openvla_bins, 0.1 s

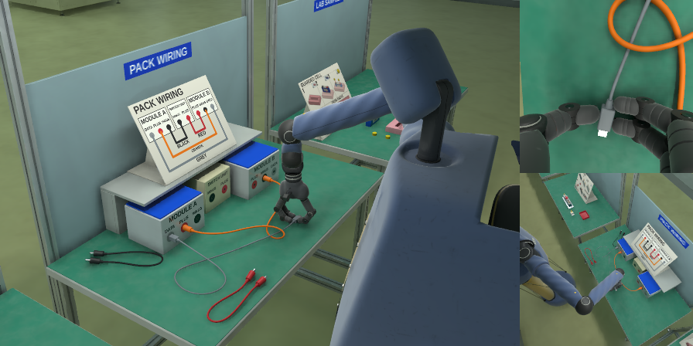R 134 179 2047, 8 89 45, -88 -15 45, 16, tips 0 -20 159, 15 18 160, -15 18 160. Base. Camera 1124, 1 -88 -47

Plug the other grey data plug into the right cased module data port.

128 128 128 129 128 128 27 128 128 128 128 128 128 128 128 128 128 128 128
